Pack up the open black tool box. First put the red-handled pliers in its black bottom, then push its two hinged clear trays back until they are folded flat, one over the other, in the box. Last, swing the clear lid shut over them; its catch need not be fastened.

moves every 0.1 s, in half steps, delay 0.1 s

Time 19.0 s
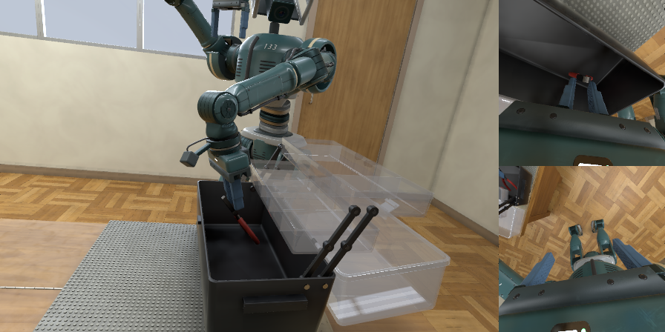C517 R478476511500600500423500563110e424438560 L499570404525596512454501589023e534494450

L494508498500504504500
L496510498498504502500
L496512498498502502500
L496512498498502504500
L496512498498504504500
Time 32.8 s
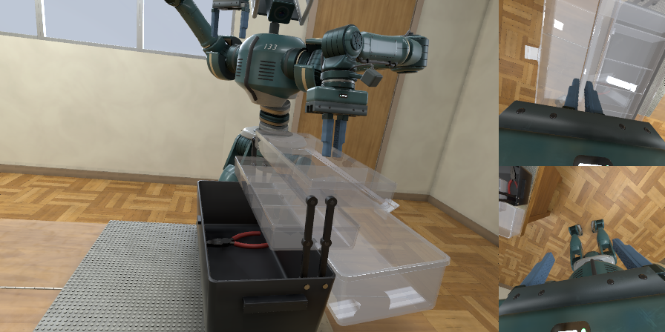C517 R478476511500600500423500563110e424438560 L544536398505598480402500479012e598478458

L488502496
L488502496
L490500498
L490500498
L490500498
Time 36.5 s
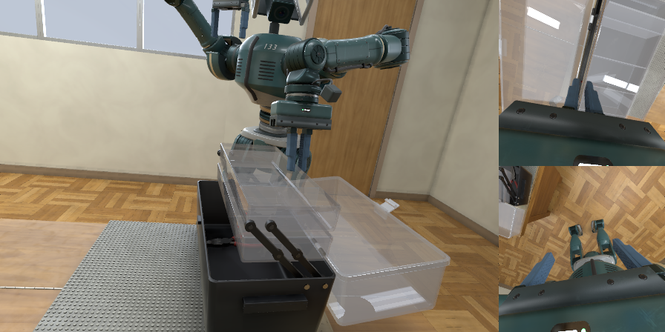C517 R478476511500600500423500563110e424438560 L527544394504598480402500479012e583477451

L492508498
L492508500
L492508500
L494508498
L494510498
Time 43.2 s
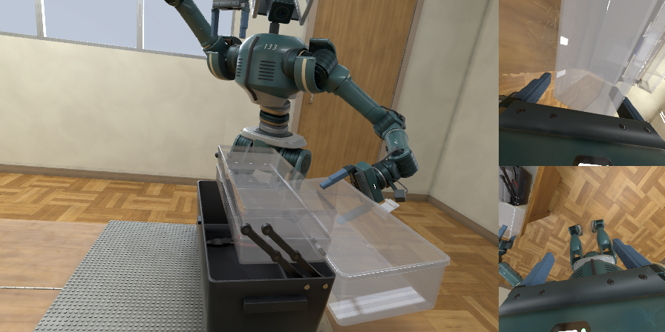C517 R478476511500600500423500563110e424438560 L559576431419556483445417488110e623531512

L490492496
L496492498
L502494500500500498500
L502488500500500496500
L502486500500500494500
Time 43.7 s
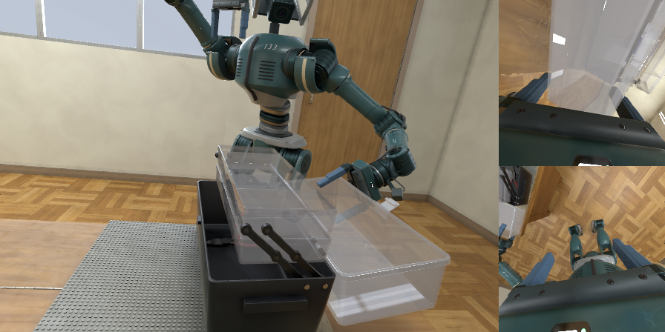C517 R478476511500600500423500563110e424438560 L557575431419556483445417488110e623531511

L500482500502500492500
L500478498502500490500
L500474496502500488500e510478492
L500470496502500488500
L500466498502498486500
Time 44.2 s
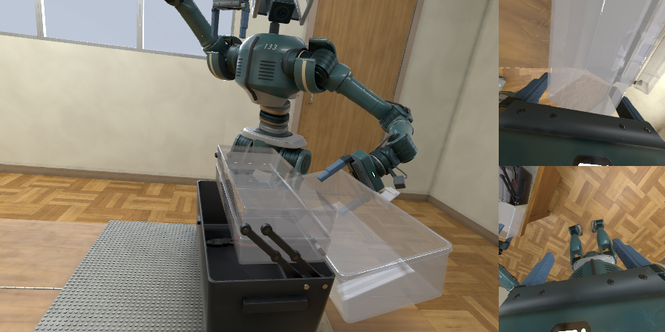C517 R478476511500600500423500563110e424438560 L558570431424563484438423486110e626525509

L500462498502498484500
L496458500502500484500
L494458500502500482500e508470480
L492456500504498480500e506472478
L490454498504498480500
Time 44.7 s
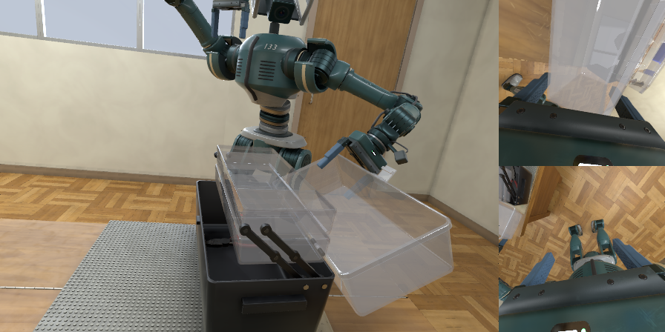C517 R478476511500600500423500563110e423438560 L558559431437577486425436484110e629516505

L486454498502498480500
L484456496502498480500
L480456494500498482500
L478456492500498482500
L474456492498496482500
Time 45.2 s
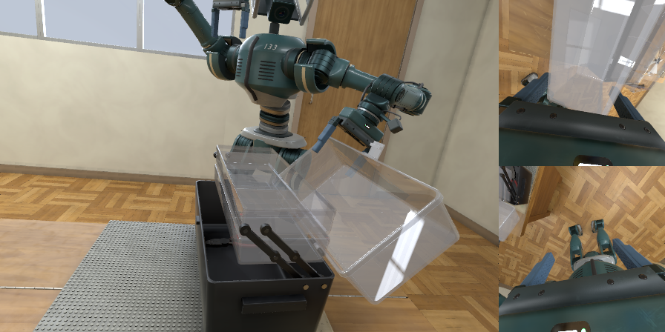C517 R478476511500600500423500563110e424438560 L555547430454587486415452481110e629507496

L472460492496496484500
L468462493494498484500
L466464493494498484500
L464466493494496484500
L466472493492498482500
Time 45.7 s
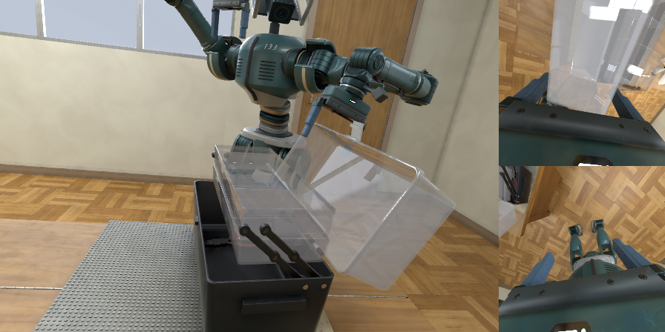C517 R478476511500600500423500563110e424438560 L547536429470594482408466479110e625498484

L464474493490498482500
L460476495490498482500
L458480495490500480500
L458484495490502478500
L460486493488502476500
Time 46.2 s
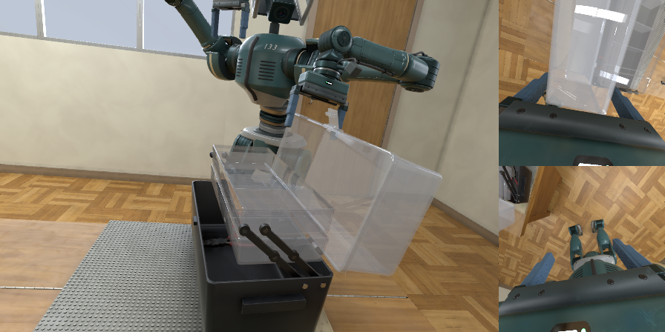C517 R478476511500600500423500563110e424438560 L537530427488596473404482481110e615488470

L462488493486502476500e445454457
L464492495484504478500
L464494497482504478500
L464496499482506476500
L464498497482508476500
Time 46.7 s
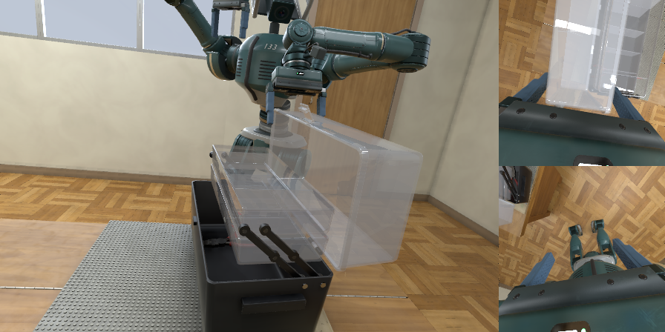C517 R478476511500600500423500563110e424438560 L527527426509591459401503484110e599477458

L464500497482508476500
L464502495484508476500
L462504495484510474500e424470481
L462504495486512474500
L464502495488512476500
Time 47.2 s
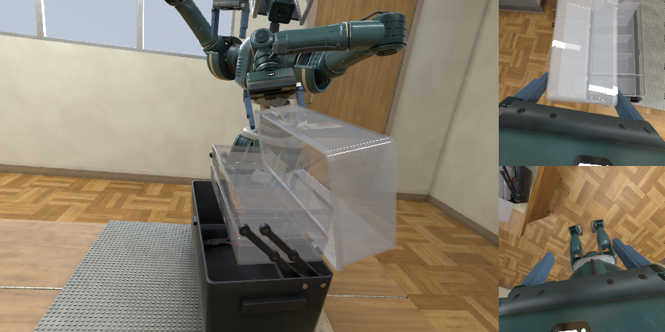C517 R478476511500600500423500563110e424438560 L518527425526578443404525491110e579469451

L468502495488510476500
L472504494490510478500
L474504494492512480500
L476506494492510482500
L480506496494510484500
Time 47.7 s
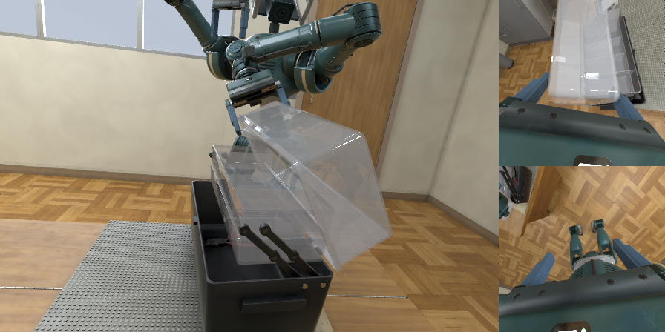C517 R478476511500600500423500563110e424438560 L509528424535565433410544497110e562466449

L480504498496508486500
L482502498496508488500
L486502498496506490500
L490502498498504492500
L492502498500504494500
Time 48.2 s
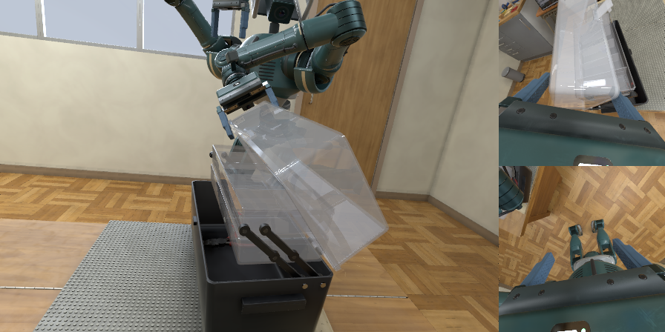C517 R478476511500600500423500563110e424438560 L505529423537558428416554500110e552466449

hold
L498500498
hold
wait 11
L500500502498500498500
L500500504496498498500
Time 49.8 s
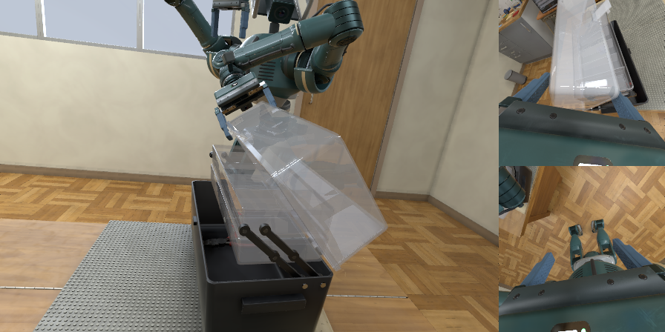C517 R478476511500600500423500563110e424438560 L504529422538557427417556501110e551466450

L498500504496494496500
L498498504494492494500
L498496506492490492500
L496496508492490492500
L494498506490492492500
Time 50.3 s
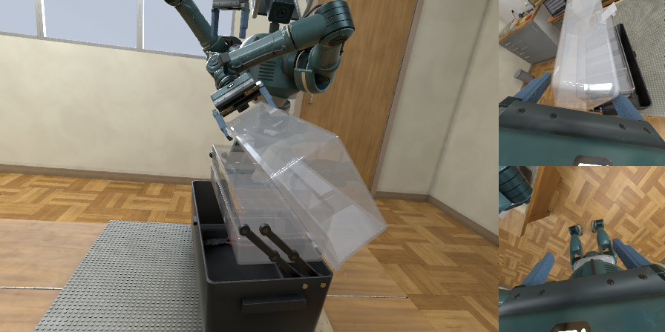C517 R478476511500600500423500563110e424438560 L504529424544551427420560494110e545467450

L492498504490496490500
L488498502492502490500
L484498500496506490500
L484498500496508490500
L480496500496510490500
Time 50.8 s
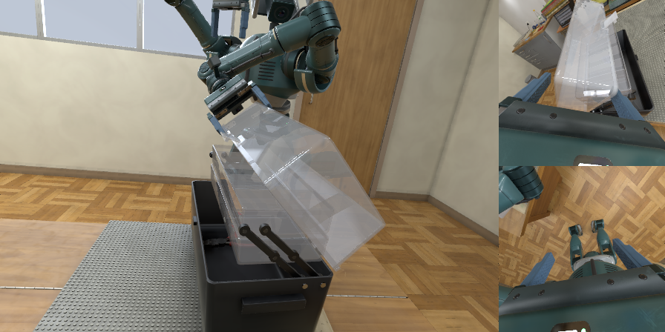C517 R478476511500600500423500563110e424438560 L500528425550541423426567488110e538468452

L478496498496510492500
L478498498496510492500
L482500498498510492500
L484500498498508494500
L490500500498506496500
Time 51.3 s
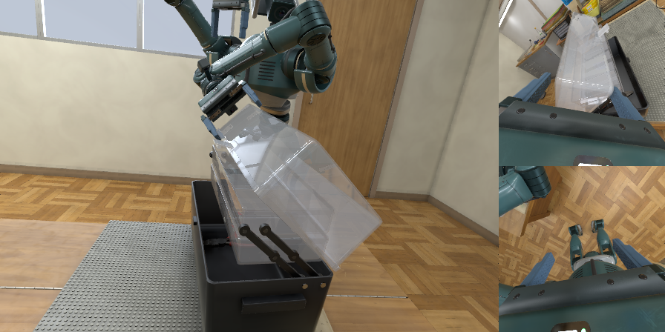C517 R478476511500600500423500563110e424438560 L495528424545535418431572492110e532468453

L494502500
L496502500500502498500
hold
hold
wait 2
L500500500500502498500
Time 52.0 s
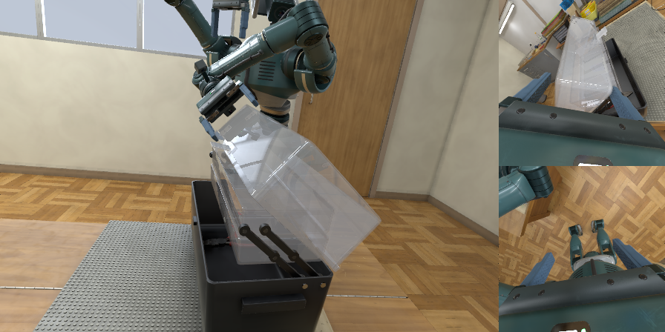C517 R478476511500600500423500563110e424438560 L494528424544533417433574493110e530468454

L496502498500504496500
L492506496500504494500
L490508496500506494500
L492508496502506494500
L492508496502506492500
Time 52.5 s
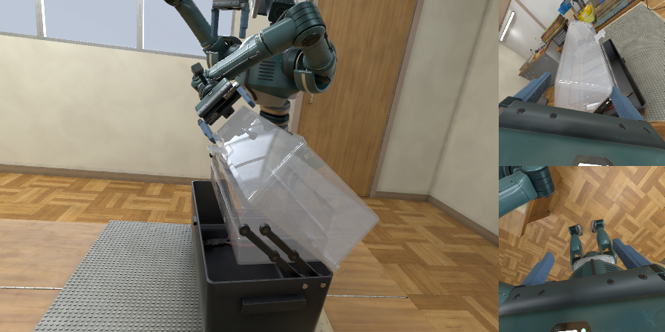C517 R478476511500600500423500563110e424438560 L492529423542531415436576496110e529469454

L492508496500504492500
L492508496500504494500
L492508496502506494500
L494508496502506494500
L494508496502504494500
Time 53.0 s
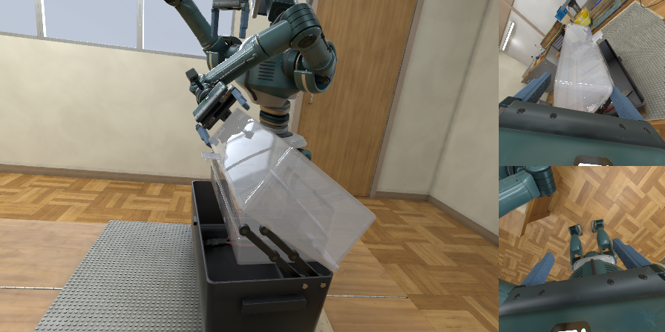C517 R478476511500600500423500563110e424438560 L490531422540530413441580500110e527470455

L492506496500504494500
L492506496500504494500
L492508498502504494500
L492508498502504494500
L492508498502504492500
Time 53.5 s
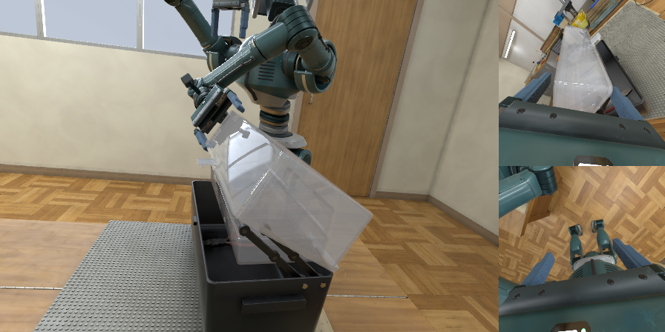C517 R478476511500600500423500563110e424438560 L488533421538528412446584503110e525471456

L492508498502504492500
L492510498502504494500
L492508496502504494500
L494508496502504494500
L494508498502504494500
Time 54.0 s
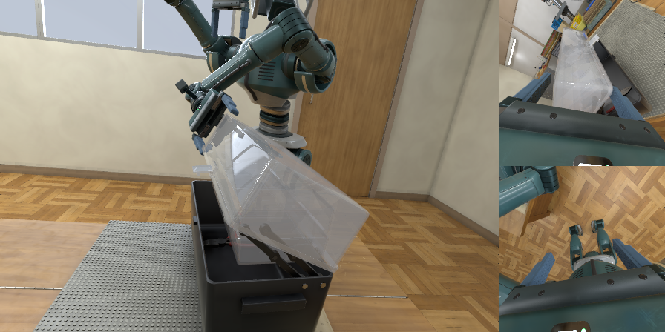C517 R478476511500600500423500563110e424438560 L485536421537527411452587507110e522473456

L492508498502504494500
L492508498502504494500
L494508498502506494500
L496510498502506492500
L496510498502504492500
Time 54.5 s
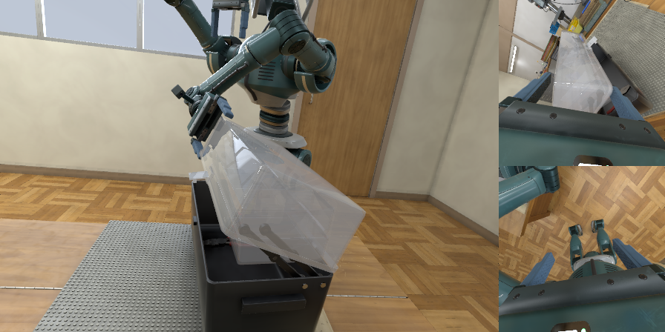C517 R478476511500600500423500563110e424438560 L484538420534527410457590510110e521474457

L494510498502504494500
L494508498504504494500
L494508498504504494500
L496510498502504494500
L496512498502504494500
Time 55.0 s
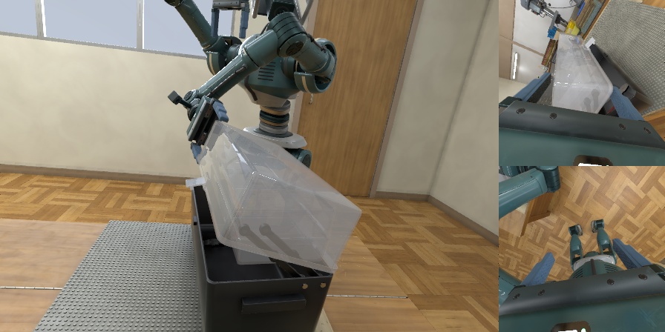C517 R478476511500600500423500563110e424438560 L482541419533527409463592514110e519476458

L496512498502504492500
L496512498502506492500
L496510498504506494500
L496510498504504494500
L498510498502504492500
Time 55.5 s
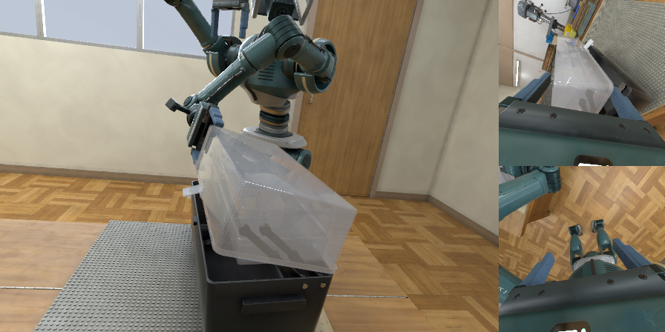C517 R478476511500600500423500563110e424438560 L481544419530527409470594518110e518477458

L498510498502504492500
L496510498504504494500
L496512498504504494500
L498510500504506492500
L498510500502506492500
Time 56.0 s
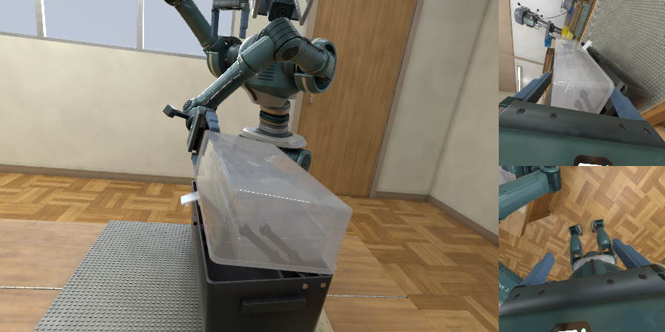C517 R478476511500600500423500563110e424438560 L480547418529528408477595522110e517479458

L498508500502504494500
L500506500502502496500
L500502498
hold
hold
L500500500
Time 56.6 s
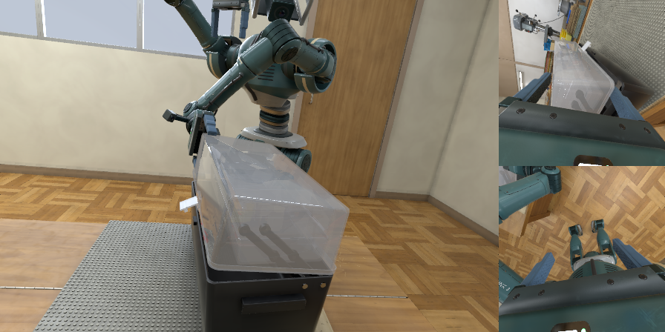C517 R478476511500600500423500563110e424438560 L480549418527528408482595524110e516480459

L500502502500500500500
L500504504
L500504506
L500504506
L498504504
L498504504
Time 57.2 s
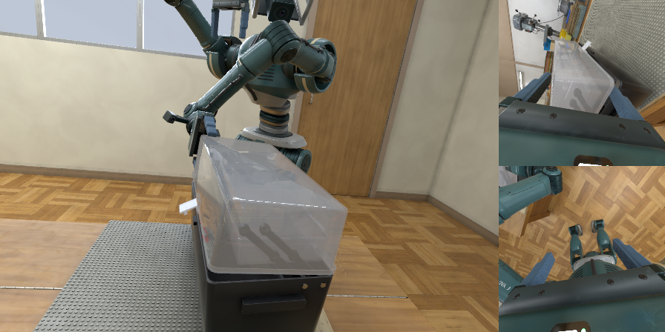C517 R478476511500600500423500563110e424438560 L480550419527528408482595524110e516480459

hold
L500506506
L500508506
L498510506
L500500500
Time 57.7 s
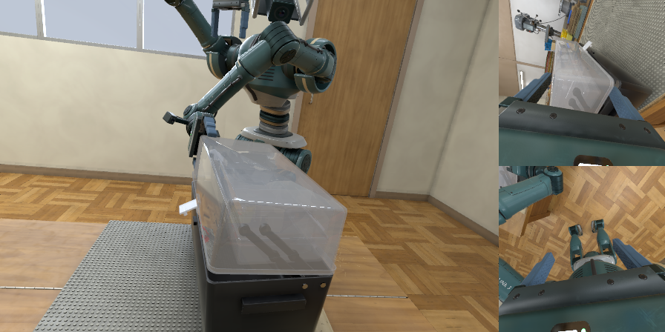C517 R478476511500600500423500563110e424438560 L480550419527527408482596522109e515481459

hold
L500500500502500500500
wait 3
L500500504502500500500
L498500506
L498500506
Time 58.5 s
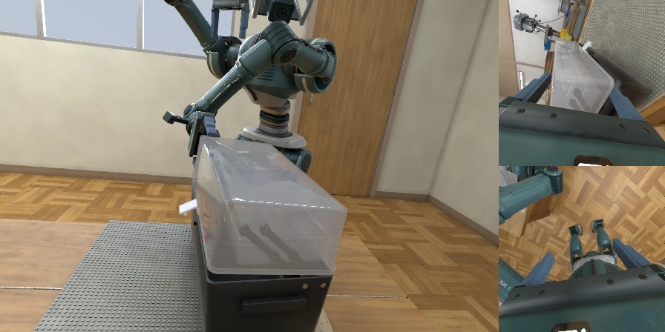C517 R478476511500600500423500563110e424438560 L480550419527528408482596523110e516481459

L498500506
L498502504
L498504502
L498504502
L498504502
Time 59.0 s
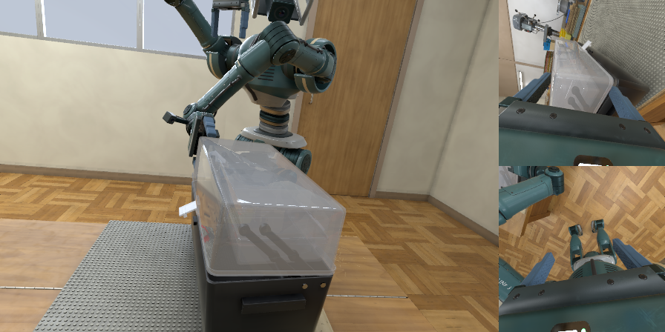C517 R478476511500600500423500563110e424438560 L479551421527528408482596524110e515481459

L500504502
L500504504
L500504504
L500502504
L500500506
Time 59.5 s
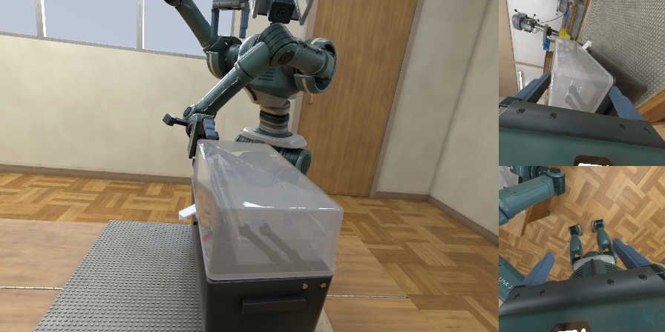C517 R478476511500600500423500563110e424438560 L479552421527528408482595524110e515482459

L498500508
L498500508
L498498508
L500498506
hold
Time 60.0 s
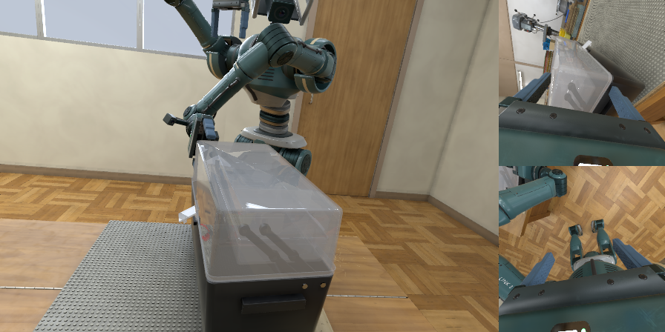C517 R478476511500600500423500563110e424438560 L479552423527528408482595524110e514482460

hold
hold
L498498506
L496494516
L496488528
L495484538
